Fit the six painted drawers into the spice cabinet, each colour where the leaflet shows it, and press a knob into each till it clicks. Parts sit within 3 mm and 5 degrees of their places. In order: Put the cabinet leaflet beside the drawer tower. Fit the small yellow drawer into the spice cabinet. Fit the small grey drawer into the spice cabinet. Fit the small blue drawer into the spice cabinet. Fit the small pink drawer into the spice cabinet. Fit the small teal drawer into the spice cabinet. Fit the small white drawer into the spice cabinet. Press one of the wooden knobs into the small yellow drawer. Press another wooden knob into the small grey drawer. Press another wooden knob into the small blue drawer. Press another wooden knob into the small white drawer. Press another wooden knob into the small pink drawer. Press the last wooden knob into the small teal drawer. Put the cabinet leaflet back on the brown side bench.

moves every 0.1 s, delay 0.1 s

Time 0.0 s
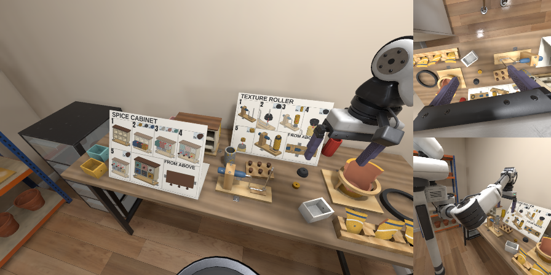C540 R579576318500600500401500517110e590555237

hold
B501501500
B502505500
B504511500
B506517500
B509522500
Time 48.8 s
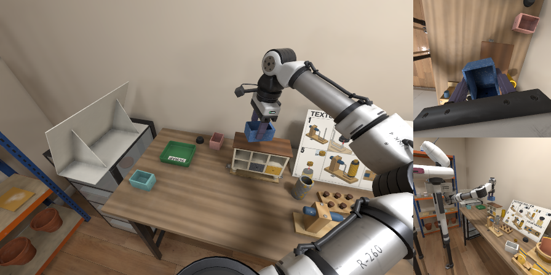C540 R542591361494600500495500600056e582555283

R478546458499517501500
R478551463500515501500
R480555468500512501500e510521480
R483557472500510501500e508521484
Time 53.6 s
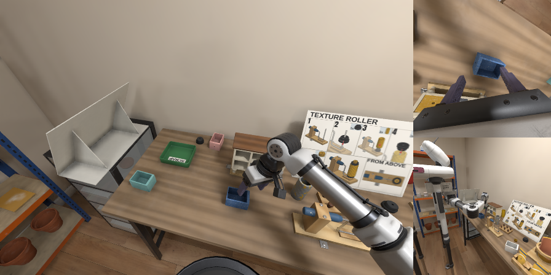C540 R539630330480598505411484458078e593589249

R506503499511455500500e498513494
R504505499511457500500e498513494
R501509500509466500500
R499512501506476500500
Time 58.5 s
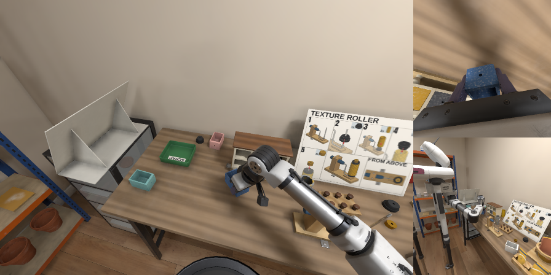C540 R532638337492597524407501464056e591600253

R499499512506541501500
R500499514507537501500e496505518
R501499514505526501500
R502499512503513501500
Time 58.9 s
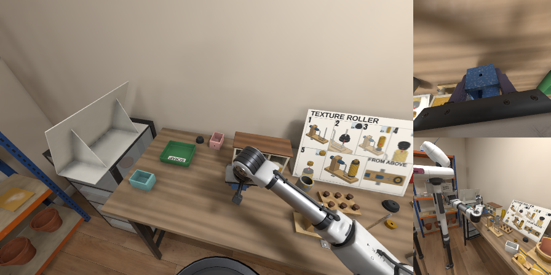C540 R531638342507594532402501518056e590603259

R502499509
R502499506
R500499503500500500500
hold
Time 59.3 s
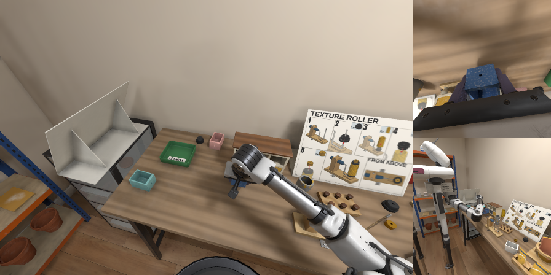C540 R532638346508594533403500524056e589603263

R500500500
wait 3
R500500502
R501500504
R502500505500501500500
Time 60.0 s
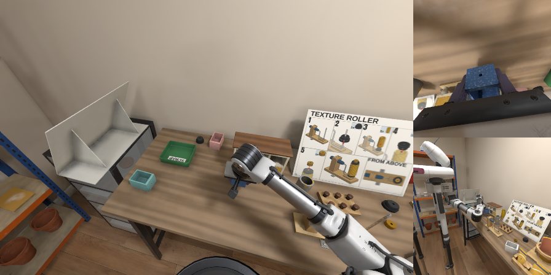C540 R532638346508594533403500525056e589603263

R502500505
R502499505
R501499505
hold
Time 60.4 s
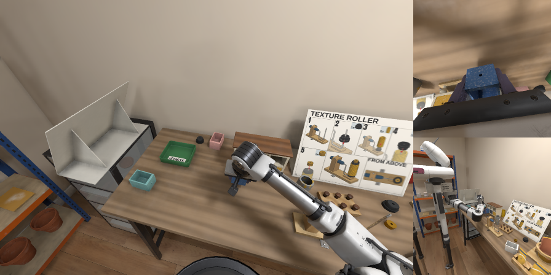C540 R533638348508594533403500525056e589603265

hold
hold
R502499505
R503499510
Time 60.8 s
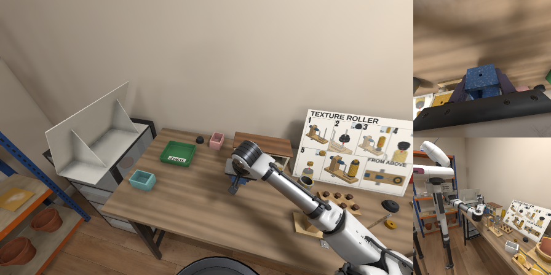C540 R533638349508594533403500525056e589603266

R504500516
R505500520
R505500518e498495511
R503500514500500500514
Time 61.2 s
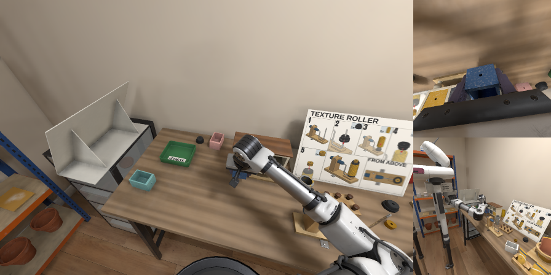C540 R535638357508594533403500525056e588602270

R502501507500500500509
hold
R500500500
hold
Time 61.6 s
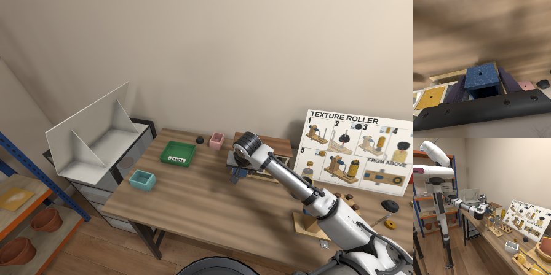C540 R535638359508594533403500525070e587602271

hold
R500500499
R498500492503500499500
R497499485505500498500
R496499482506499498500
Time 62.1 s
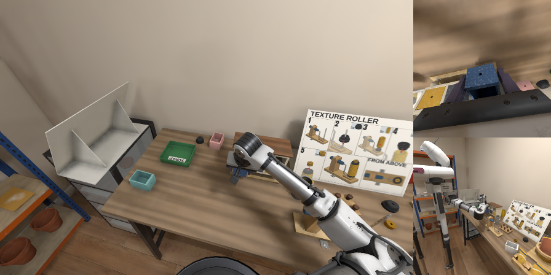C540 R535638357509594534403500525065e588602270

R496498483505499499500
R497499489503500499500
hold
hold
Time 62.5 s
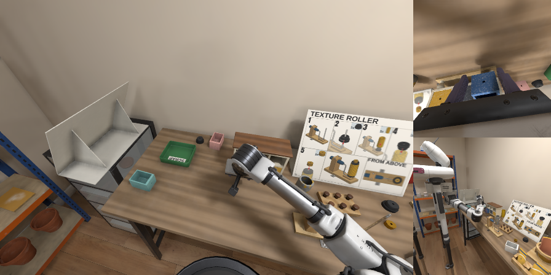C540 R533637351511591541403500525065e589604264

R500501500500500500473
hold
R500500500
hold
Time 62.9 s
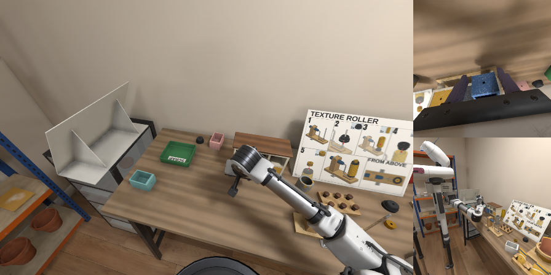C540 R533638351511590541403501525065e589604263

hold
hold
hold
hold
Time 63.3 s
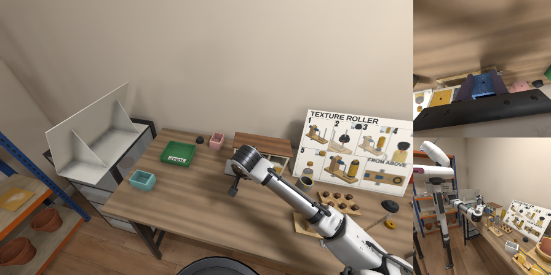C540 R533638351511591541403500525038e589604263

R501500501
R503500509
R505500518e499496511
R506501522e499495514
R506500521e498496513
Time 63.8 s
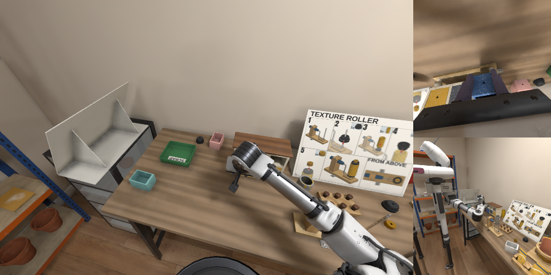C540 R535638356511591541403500525038e588603266

R504500515
R502500510
R501501505
R500500503500500500500
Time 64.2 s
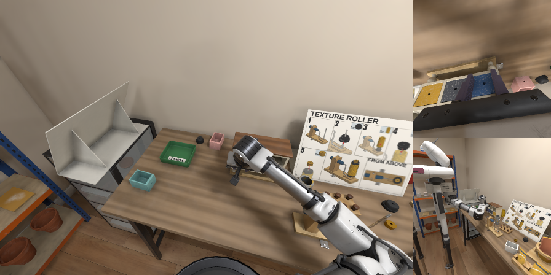C540 R536638361511591541403500525038e588603270

hold
R501500503
hold
hold
R500500498
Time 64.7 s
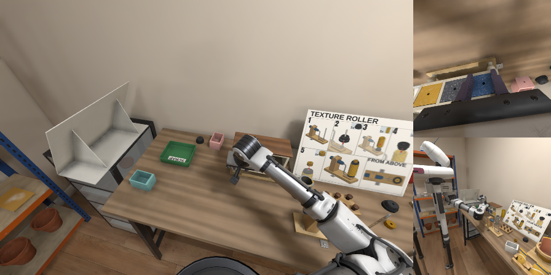C540 R536638361511591540403500525038e588603271

R498499492
R491498484500500500500
R482494481499501501540
R467486493498502501500e494491527
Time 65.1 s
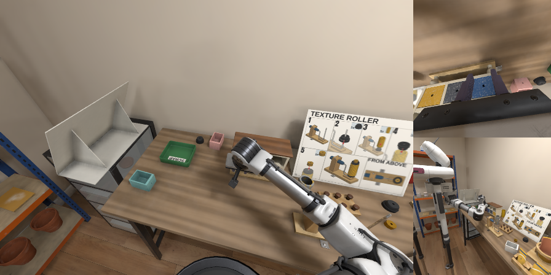C540 R532637356511591540403500525038e588603269

R455478509496503501500e486483553
R449474523495504502500e476478569
R451474531494504502500e472464568
R465482543494505502500e471465558
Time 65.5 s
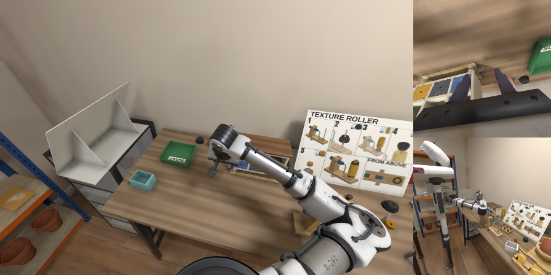C540 R516628362510593535404499530062e583598286

R481491555494505502500e470477547
R494502562494504503500e470492538
R501507564496503502500e471495532
R504511561498502501500e471499528
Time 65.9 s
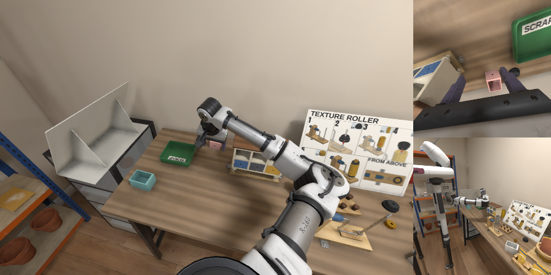C540 R508626387509596525407500536078e567587311

R504514556e472501525
R505518541e480504517
R505519524
R505515511501500500500
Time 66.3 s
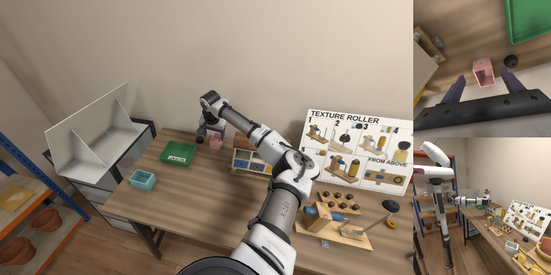C540 R509630404509597523407500537078e558586318

R503511505
R502507502
hold
hold
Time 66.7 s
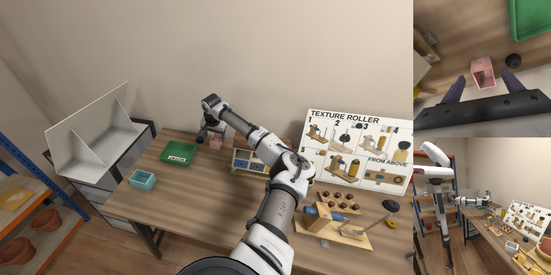C540 R510634406509597524407500537078e557589319

hold
hold
R500504500
R501510501500499500500
R501520504500498500500
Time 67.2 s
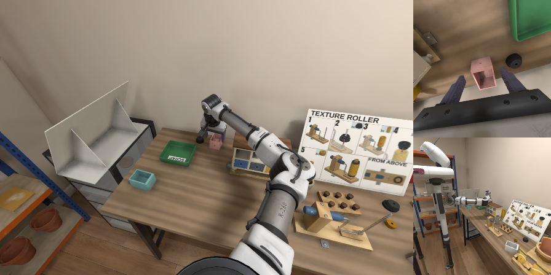C540 R510636406509597524407500537078e557590319

R502528506500498500500
R502531507e496511501
R502528506
R502520505
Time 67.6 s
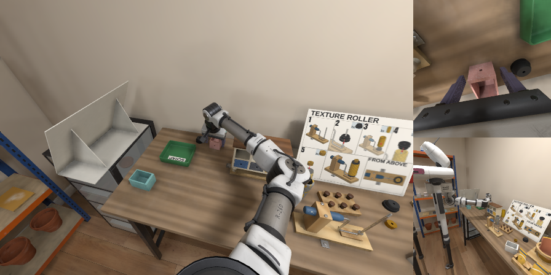C540 R511648409509597524406500535078e556595319

R502513503
R502506502
hold
R500500500
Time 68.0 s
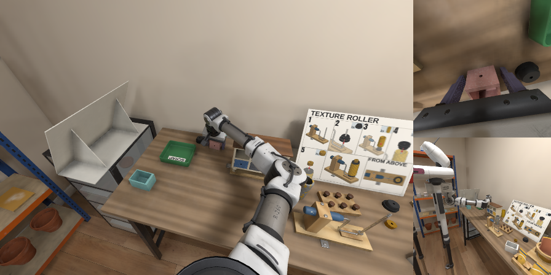C540 R512651410509597524406500535078e555596319

R500500500500500500460
R500500500500500500460
R500500500500500500460
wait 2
R500500500500500500460
R500500500500500500490
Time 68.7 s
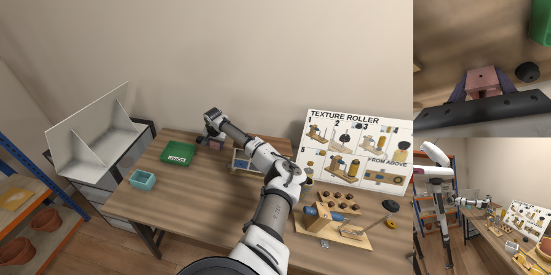C540 R512651410509597524406500535056e555596319

R500500500500500500490
R500498500500500500490
R500491500
R499482500
R499473500
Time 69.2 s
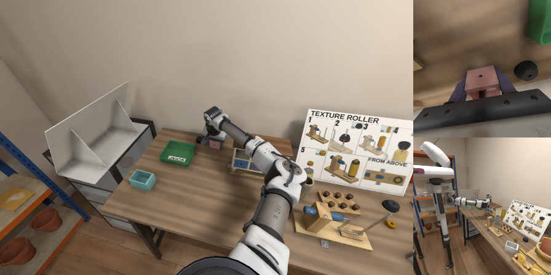C540 R512648410509597524406500535056e555595319

R499471499
R499480499
R500493500
Re500495501
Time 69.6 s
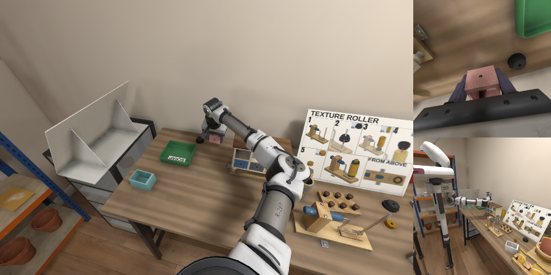C540 R511640409509597524406500535056e556592320

hold
hold
R500500499
hold
R501499496
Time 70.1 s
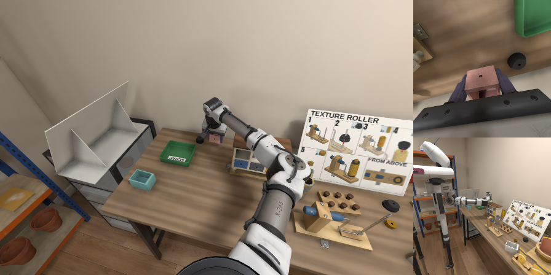C540 R511640409509597524406500535056e556590320

R502498490
R499496477
R493492462
R488488450e522500481
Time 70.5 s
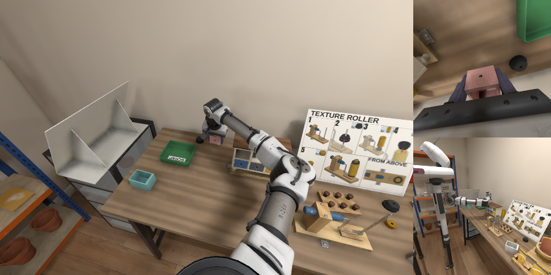C540 R511639405509597524406500535056e559591317

R484484444e521497481
R483482441499499500500e519496482
R485480439e518496482
R490476439499499500500e518489481
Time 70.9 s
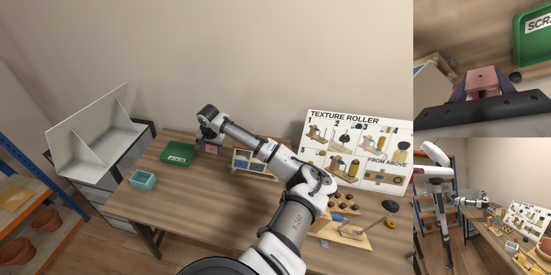C540 R506633383509596525406500534056e568591309

R495472440499499500500e520474479
R504469443499498500500e524459473
R515469446499498500500
R527471451499498500500e528475454
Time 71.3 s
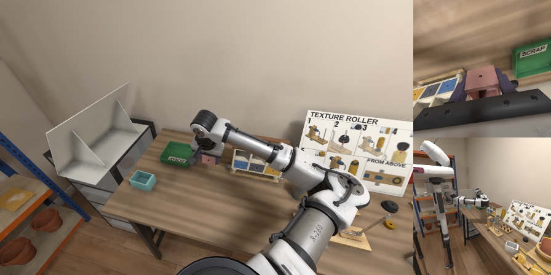C540 R504623359508596525405500533056e577582300

R539476455499498500500e530486442
R550485462499497500500e529500433
R558496470499497500500e525515429
R560508479499498500500e518521430
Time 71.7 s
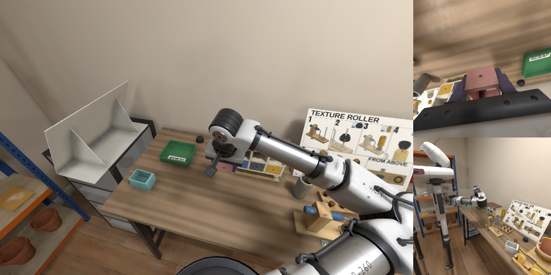C540 R519612340507596525404500529056e588576277

R557519487500498500500e509525439
R547522497500498499500e504522456
R535522506e501516475
R523517511500499499500
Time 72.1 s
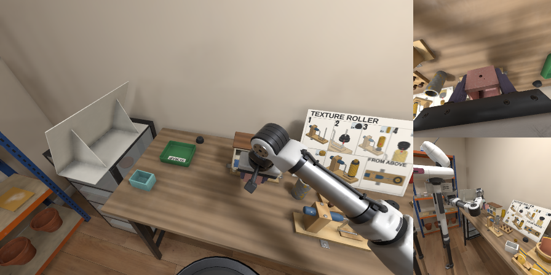C540 R543621335506597525403500526056e593588251

R512510514
R505503512
R501500507500500500500
R501499504
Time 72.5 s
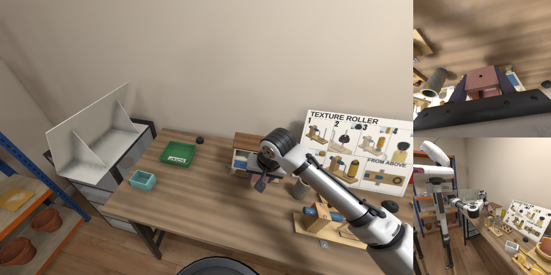C540 R548624340507597525403500525056e593589252

hold
hold
hold
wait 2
R500500503
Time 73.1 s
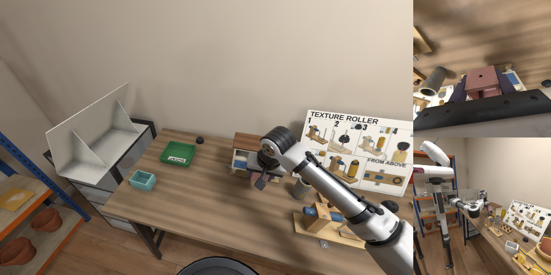C540 R548624340507597525403500525056e593589253

R500500506
R500500507
R500500507
R501500506
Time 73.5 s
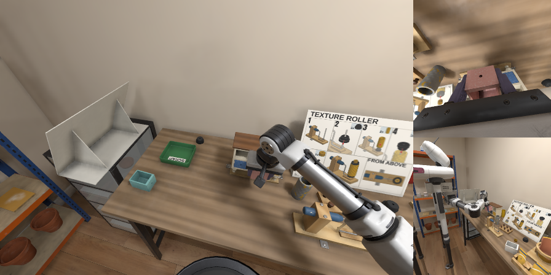C540 R548624343507597525403500525056e593589255

R501500505
hold
hold
hold
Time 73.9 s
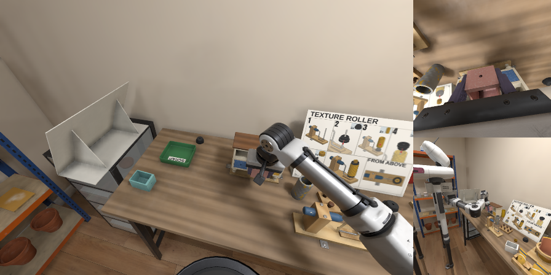C540 R548624344507597525403500526056e593589256

R501499506
R502499513
R504499522
R506500526e498495519
R505500524e498495517
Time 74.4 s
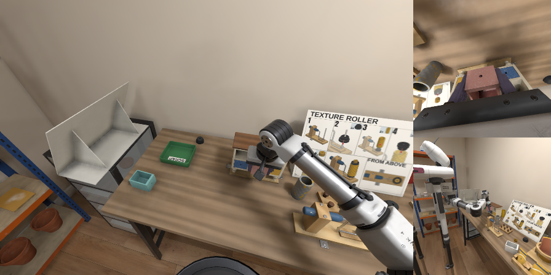C540 R549624349506597525403500526056e592589260

R504500518501499500514e498497512
R502499510501499500509
hold
hold
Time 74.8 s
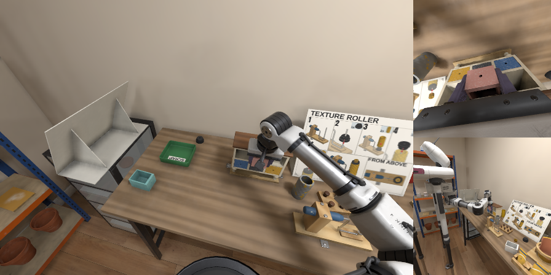C540 R551623356506597525403500525063e592587265

hold
hold
hold
hold
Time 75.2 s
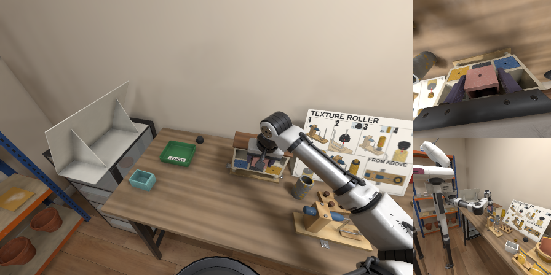C540 R551623357506597525403500525065e592587265

R500501499
R498501494
R497501487
R496500483
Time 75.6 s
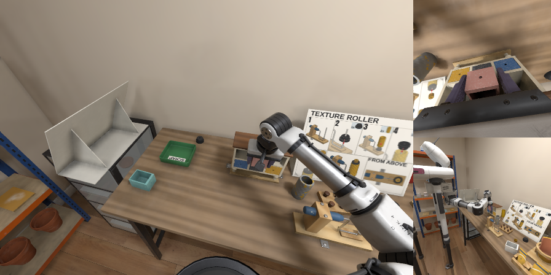C540 R551624354506596525403500525065e592587263

R496500484
R498500490
hold
hold
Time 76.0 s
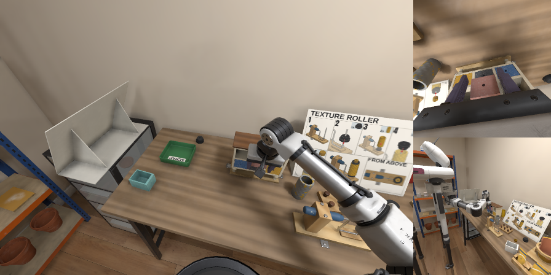C540 R550624350506596526403500525065e592588260

R500500500499500500473
hold
hold
hold
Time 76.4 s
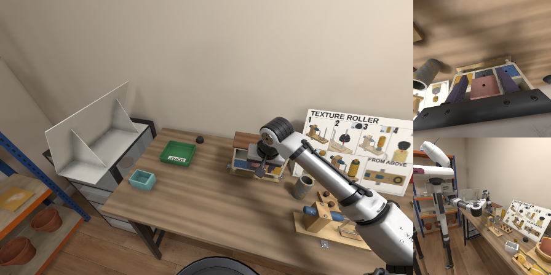C540 R550624350506597525403500525065e592588260

hold
hold
R500500501
R501500507
